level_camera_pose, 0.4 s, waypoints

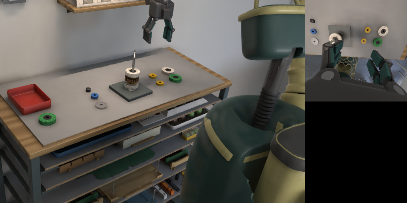R 85 522 1348, 0 100 0, 89 0 46, 78. Camera 756, 7 52 85, 99 -12 0
R521630587500600500589500546078

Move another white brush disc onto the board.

R504632575500600500589500546078
